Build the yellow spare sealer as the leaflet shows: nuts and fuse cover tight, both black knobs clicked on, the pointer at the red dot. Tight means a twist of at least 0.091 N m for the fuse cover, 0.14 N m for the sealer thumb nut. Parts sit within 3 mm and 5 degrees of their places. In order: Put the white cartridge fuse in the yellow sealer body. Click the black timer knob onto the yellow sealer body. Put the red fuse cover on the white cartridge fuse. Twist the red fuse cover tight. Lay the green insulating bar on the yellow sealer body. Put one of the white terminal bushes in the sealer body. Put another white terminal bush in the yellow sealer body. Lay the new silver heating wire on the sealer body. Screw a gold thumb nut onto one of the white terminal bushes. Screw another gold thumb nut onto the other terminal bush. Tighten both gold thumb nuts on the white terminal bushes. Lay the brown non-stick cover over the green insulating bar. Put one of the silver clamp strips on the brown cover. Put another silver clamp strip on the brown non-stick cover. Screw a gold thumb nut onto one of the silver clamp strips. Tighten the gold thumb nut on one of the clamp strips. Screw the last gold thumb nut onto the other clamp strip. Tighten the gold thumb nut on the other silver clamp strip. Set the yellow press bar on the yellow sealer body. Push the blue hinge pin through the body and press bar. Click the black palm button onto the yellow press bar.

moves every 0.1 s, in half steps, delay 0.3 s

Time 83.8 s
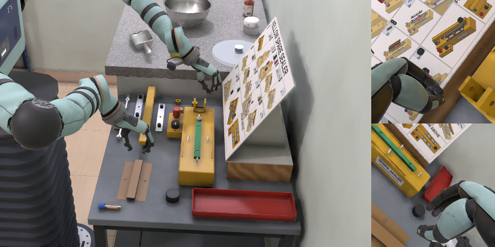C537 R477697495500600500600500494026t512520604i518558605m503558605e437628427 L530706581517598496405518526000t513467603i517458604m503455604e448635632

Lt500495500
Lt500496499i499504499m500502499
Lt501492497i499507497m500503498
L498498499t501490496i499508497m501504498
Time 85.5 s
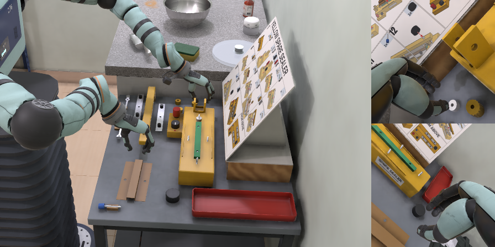C537 R477697495500600500600500494026t512520604i518558605m503558605e437628427 L524724592517599499402517507024t513479604i518442605m504442605e442648635

L498498499
hold
hold
L500502500
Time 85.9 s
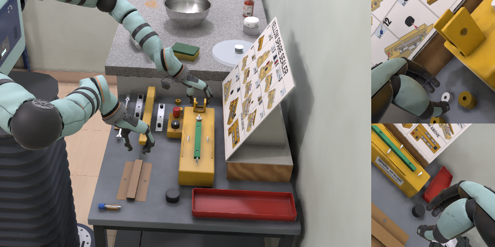C537 R477697495500600500600500494026t512520604i518558605m503558605e437628427 L523727592517599499402517505026t513480604i518441605m504442605e442651634

L503512499501500498500
L503516499
L501514498
L498510499
hold
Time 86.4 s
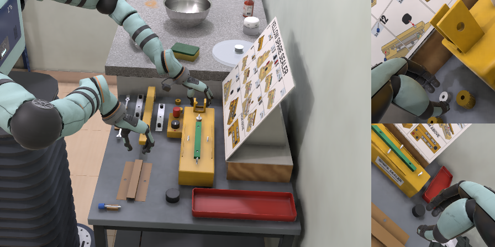C537 R477697495500600500600500494026t512520604i518558605m503558605e437628427 L524729592518598499402518505026t513480604i518441605m504442605e442652633

L498498499
hold
Lm500501500
R499498493 Lt500496501i500504501m500505500
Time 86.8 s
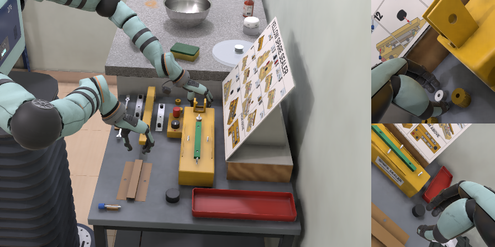C537 R477697495500600500600500494026t512520604i518558605m503558605e437628427 L524731592518598500402518505025t513480604i518441605m504442605e442654631

R499496484
R497496470 Lt500495500i500505500m500505500
R496496456 Lt500494500i500507500m500505500
R498496453 Lt500494500i500507500m500505500
R497498454 Lt500495500i500506500m500506500
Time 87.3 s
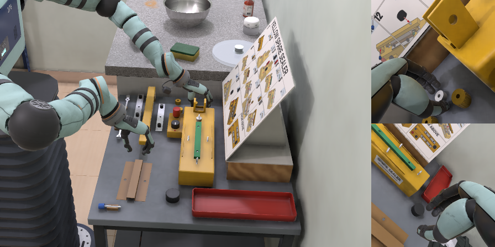C537 R477697493500600500600500494026t512520604i518558605m503558605e436628426 L524731592518598499402518505021t513478605i518444606m504445605e442654631

R497498465 Lt500498499i500503499m500501499
R498496477 Lt501494498i499505498m500501499
R500496487 Lt501489496i499507497m500502498
Lt501487496i499508497m500504498
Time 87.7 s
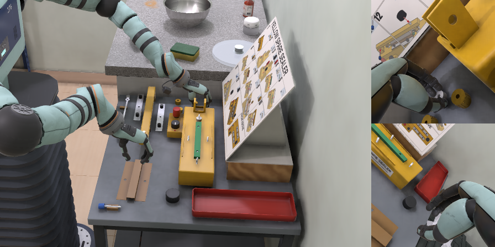C537 R477697483500600500600500494026t512520604i518558605m503558605e429626419 L524731592518598500402518505012t512474605i518450606m504450606e442654631

L497488501t501490497i500506498m500503499
R497498501 L497474501t501492498
L500452500
L500428500t501493498i499505498m500504498e507452523
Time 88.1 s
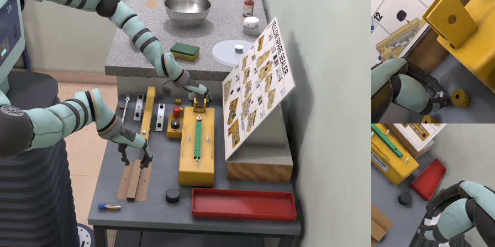C537 R477697480500600500600500494026t512520604i518558605m503558605e427625417 L524731592518598499402518505009t512472604i518451605m504450605e442654631

L498410490t500495498e509442522
L496398476500502500500t500494498e510440516
L494412446500508500500t500492498i500506498e517452497
L491444412499516502500t501493498i500504499e526476473
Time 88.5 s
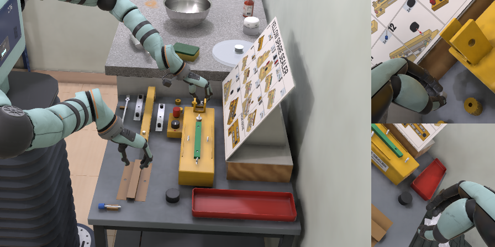C537 R477697480500600500600500494026t512520604i518558605m503558605e427625417 L525722592518598499402518505007t513471604i518452605m504450605e442648635

L490474389499522502500e530498455
L503506532501494498500t500502502i500501502m500502502e490504511
Lt500502502e478502532
Lt500501502i500503500m500503501
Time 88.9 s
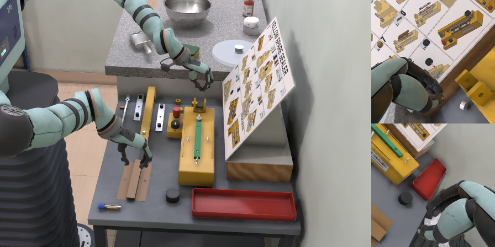C537 R477697480500600500600500494026t512520604i518558605m503558605e427625417 L523705580518598498402518511000t513465602i518456604m504454604e446639635

Lt500497501m500503500
Lt500498500m500501500
Lt500495498i500504498m500502499
Lt501491496i499507497m500503498
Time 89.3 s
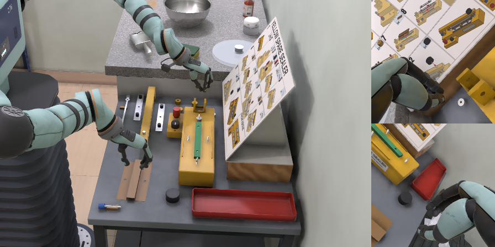C537 R477697480500600500600500494026t512520604i518558605m503558605e427625417 L524706584519598499402519509000t513467604i518457606m504456605e444639636

Lt501489496i499508497m500504498
hold
hold
Lt502491497i500507498
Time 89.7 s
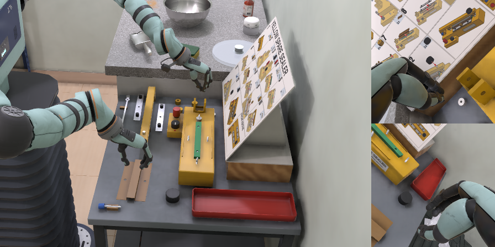C537 R477697480500600500600500494026t512520604i518558605m503558605e427625417 L524706584519598499402519509000t512465604i518458605m504458605e444639636

Lt501499500i500497501m501505496
Lt501517503i500479503m501510483
Lt499532502i498463501m501509469
Lt499535500i497460498m501503466
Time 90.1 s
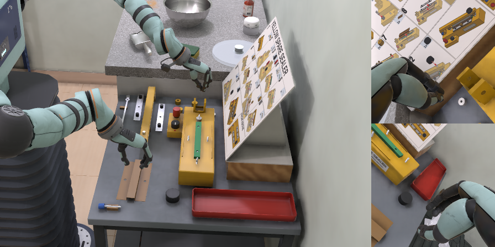C537 R477697480500600500600500494026t512520604i518558605m503558605e427625417 L524706584519598499402519509000t512464604i518458605m503459604e444639637

Lt500529498i496473497m501495476
Lt501519497i496483496
Lt501512497i498490497
Lm500499498
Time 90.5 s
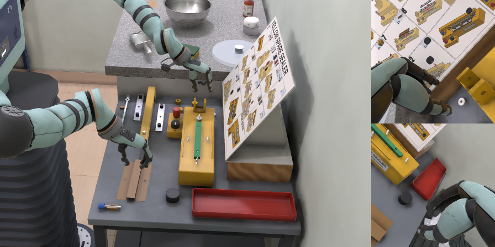C537 R477697480500600500600500494026t512520604i518558605m503558605e427625417 L524706584519598499402519509028t512490607i517429608m505469574e444639637

hold
hold
L496502500497494501500t500492501i500504501
L493506501493488501500t500486501i500509501
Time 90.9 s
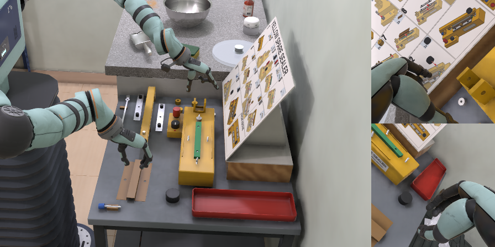C537 R477697480500600500600500494026t512520604i518558605m503558605e427625417 L524706584519598499402519509059t513509604i513412604m505464563e444639637

L489512504488482503500t499484501i499511501
L489518504483476503500t499487500i499513500
L491524505479468503500t500487500i500513500
L493524506474460503500t500486500i500512500
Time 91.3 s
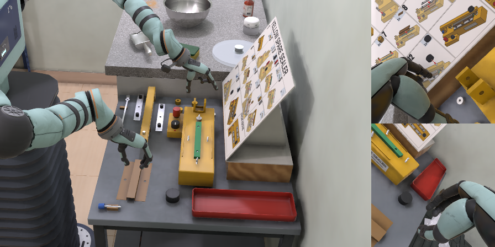C537 R477697480500600500600500494026t512520604i518558605m503558605e427625417 L524707584518598497402518504051t513503604i513416605m505463562e444640636

L499528506472458502500t500492500i500512500
L504532506473458501500t500497500i500505500e498536481
L515534505475458497500t500499500i500505500
L527534504474460494500t500498500i500504500
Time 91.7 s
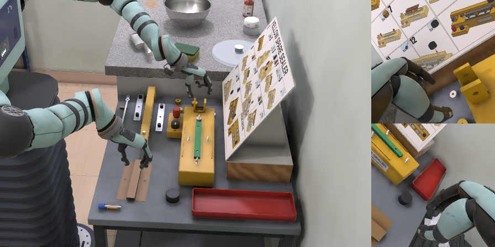C537 R477697480500600500600500494026t512520604i518558605m503558605e427625417 L522712585517597486403513478026t513487604i513432605m505463562e442647636

L534530503475462493500t500499500i500502500
L534526503479466492500t500496499i500504499
L530520503483472494500t500499500i500501500
L522516501487478494500t500498500i500503500
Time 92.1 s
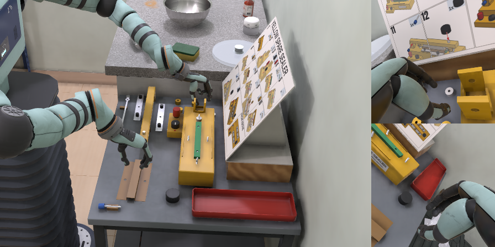C537 R477697480500600500600500494026t512520604i518558605m503558605e427625417 L526720586525593472416506447019t512483604i513439605m505463562e442655631

L512514499493486497500t501495499i501506499m500500498
L504512500496494498500t500499500i500500501m500500501
L501506503i500498500m500500501
hold
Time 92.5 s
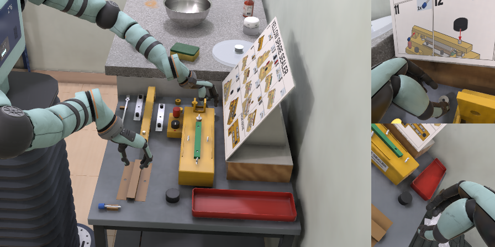C537 R477697480500600500600500494026t512520604i518558605m503558605e427625417 L533726586535587466430500429015t513481604i513441605m505463562e442662622

hold
hold
L498506499
L498516499501500498500
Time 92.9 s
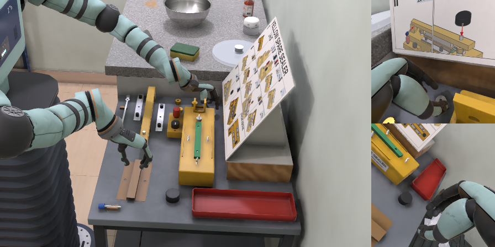C537 R477697480500600500600500494026t512520604i518558605m503558605e427625417 L534728586536586465431499427014t513479604i513442605m505463562e443663620

L496518500
L496514500
L497508501
hold
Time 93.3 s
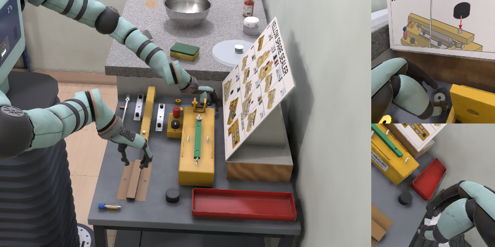C537 R477697480500600500600500494026t512520604i518558605m503558605e427625417 L534731586537586466431500427014t513479604i513441605m505463562e442664619

Lt500501500
hold
Lt499498500i499501500
Lt499496500i499504500
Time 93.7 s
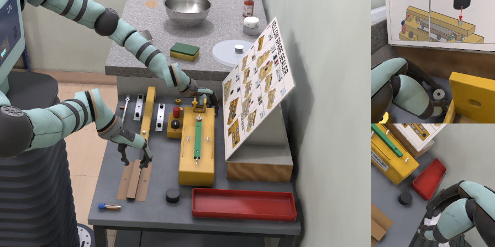C537 R477697480500600500600500494026t512520604i518558605m503558605e427625417 L534732586537586466431500427014t513480604i513441605m505463562e442665618

Li500504500
Lt499496500i500504500
Lt499496500i500504500
Li500504500
L497496501t499496500i500504500
L497482501t499496500i500505500e506488505
L499462502t500498499i501503499
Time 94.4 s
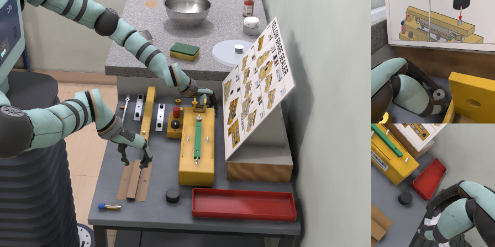C537 R477697480500600500600500494026t512520604i518558605m503558605e427625417 L534732586537586466431500427009t513476604i513446605m505463562e442665618

L499434502t501494498i501506498m500500498
L497414496m500500497
L492398479502504501500t501495499i500504499
L488398455502512501500t501494498i501505498m500500497e515458520
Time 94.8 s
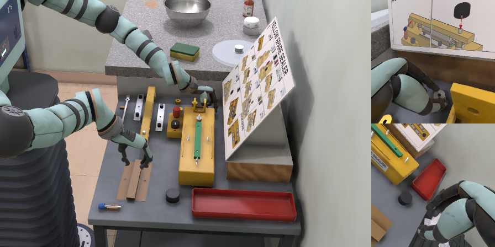C537 R477697480500600500600500494026t512520604i518558605m503558605e427625417 L534729586537586466431500427006t512475605i513448606m505463562e443663620

L484428422500526500500t501493498i501506498e518468500
L480466393499538502500t501492498i501507498m500500497e517488477
L477488381499542502500t501494498i501506498e521496461
L476496378500540500500t501493498i501507498m500500497e520500452
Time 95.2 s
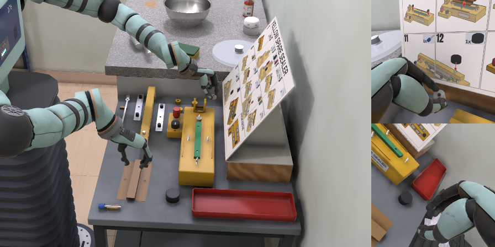C537 R477697480500600500600500494026t512520604i518558605m503558605e427625417 L533709581536587465429501430005t513474604i513449605m505463559e444655627

L477496376500540500500t501492498i501509497e522500444
L477496376498540499500t501491498m500500498e520498439
L476496378498540499500m500500498e520496434
L475496380500538500500t502490497i502510497e518492429
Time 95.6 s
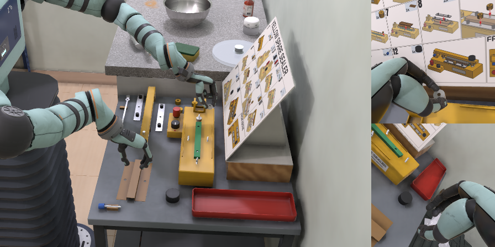C537 R477697480500600500600500494026t512520604i518558605m503558605e427625417 L528705556523587457412501453005t513474604i513449605m505463556e448654619

L475496384500538500500m500499498e515490425
L477496394499534502500e511488425
L483504415497528501500e506492432
L486512436498522499500
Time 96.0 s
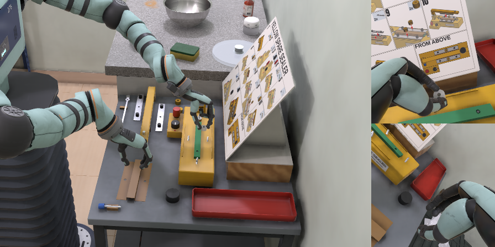C537 R477697480500600500600500494026t512520604i518558605m503558605e427625417 L522705528510587452402501482005t513473604i513449605m506463554e452653605

L491518467
L495520491
L497512501t501493498i501509497
Lt500496499i500505498
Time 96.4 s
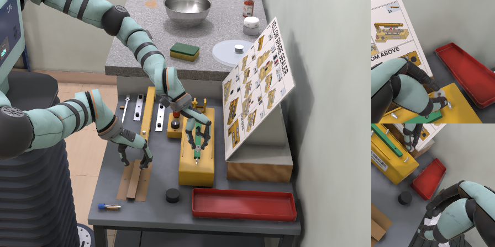C537 R477697479500600500600500494026t512520604i518558605m503558605e427625417 L518707508498587451400500504005t514473604i514449605m506462553e454651590

Lt500497500i500504499m500501502
Lt500497499
Lm500501503
hold
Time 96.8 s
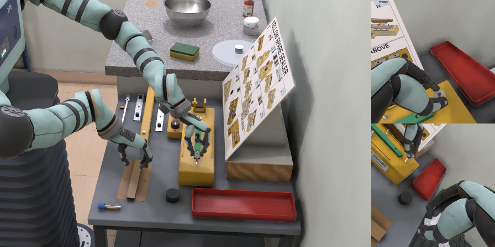C537 R477697480500600500600500494026t512520604i518558605m503558605e427625417 L518710507498587450400500505005t514474604i513449605m506462552e453653588

L497496505
hold
hold
hold
